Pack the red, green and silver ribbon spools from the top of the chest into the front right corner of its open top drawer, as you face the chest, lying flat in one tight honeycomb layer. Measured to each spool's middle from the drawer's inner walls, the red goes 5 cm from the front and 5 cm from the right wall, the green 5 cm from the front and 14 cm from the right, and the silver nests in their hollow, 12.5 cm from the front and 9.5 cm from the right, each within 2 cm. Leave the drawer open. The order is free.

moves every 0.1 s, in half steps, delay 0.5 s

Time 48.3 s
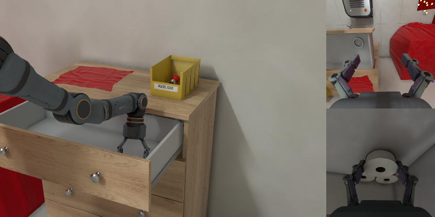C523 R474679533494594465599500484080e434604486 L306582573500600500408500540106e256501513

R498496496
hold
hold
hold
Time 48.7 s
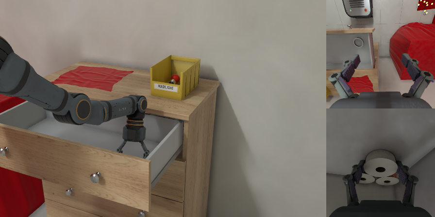C523 R473681532494593465599500484080e434604487 L306582573500600500408500540106e256501513

hold
R500498498500500500514
hold
hold
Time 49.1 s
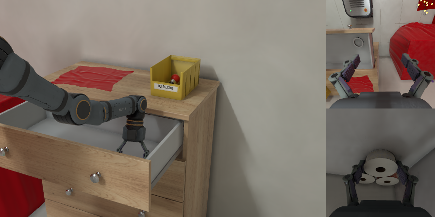C523 R473681532494594465599500484080e434604486 L306582573500600500408500540106e256501513

hold
hold
hold
hold
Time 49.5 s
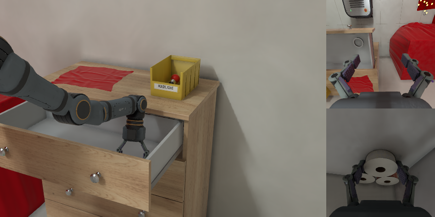C523 R473681532494594465599500484080e434604486 L306582573500600500408500540106e256502513

hold
R498492498502500500500
R498486498
R500478498504500500500
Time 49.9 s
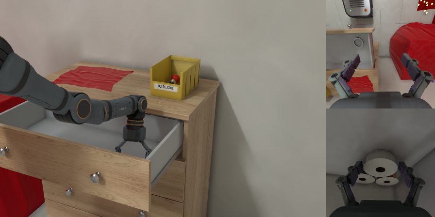C523 R473681532494593465599500484094e434603487 L306582573500600500408500540106e256501513

R500470498506500500500
R502460500508500498500
R500452500510500498503
R496444504514500497503
R492438510518500497505
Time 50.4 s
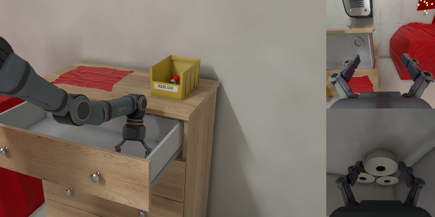C523 R473680533494594466599500484094e434604486 L306582573500600500408500540106e256501513

R487432519524500497500
R483430525528502497503
R479430527530500497500
R477430529528500497500
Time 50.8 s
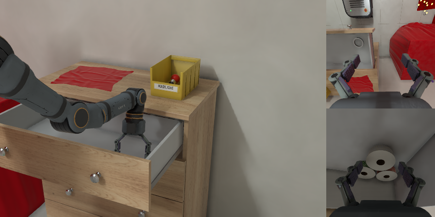C523 R473673533496596471599500484097e434608481 L306582573500600500408500540106e256501513

R477430529528500497500
R475430531526502497503
R475432533526500497500
R474434535524500497500
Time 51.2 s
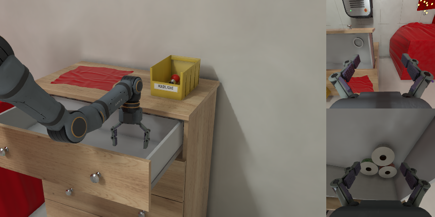C523 R472663536498598483599499484103e433613475 L306582573500600500408500540106e256501513

R474434535522500497500
R476434535522500497500
R477434531520500499500
R479438529518500499500
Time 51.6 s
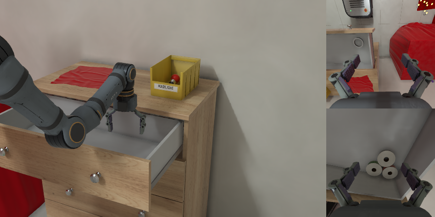C523 R467649542501600502599499484106e432615471 L306582573500600500408500540106e256501513

R481444525516500499500
R485452523514500497500
R489460519512500497500
R491470514510500498500
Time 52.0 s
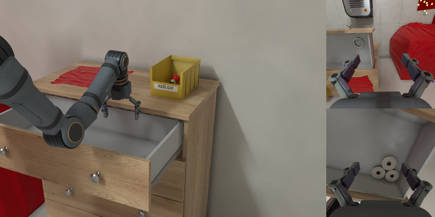C523 R463638549503599515599499484106e431616472 L306582573500600500408500540106e256501513

R492478508508500500500
R492486504
hold
hold
